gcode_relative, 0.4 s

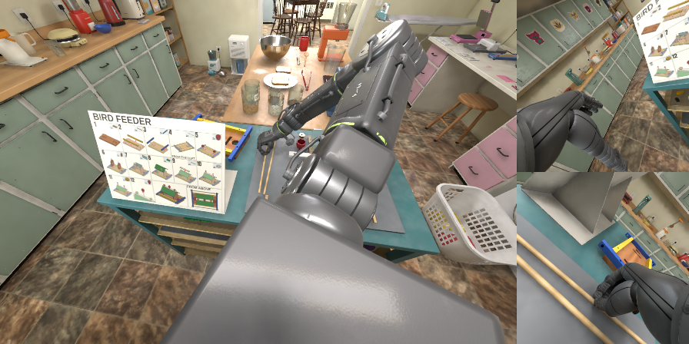R 324 -527 27, 0 0 -100, 93 37 0, 0, tips 13 36 103, 20 44 105, 5 42 105, -9 35 51, -18 34 46. L 532 171 192, 25 -7 -97, -93 25 -26, 81, tips 13 10 103, 18 -89 104, 3 -90 105, -11 -90 102, -24 -88 86. Base. Head -60 52. Camera 90 -66 557, 31 -53 -79, -87 -50 0

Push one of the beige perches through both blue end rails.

T1 G91 G1 X-0.9 Y-0.6 Z4.4
T1 M100 (thumb) 0.6 2.2 0.0
T1 M100 (index) -0.2 -2.2 -0.8
T1 M100 (ring) 0.0 0.9 -2.0
T1 M100 (little) 0.8 0.0 -0.9
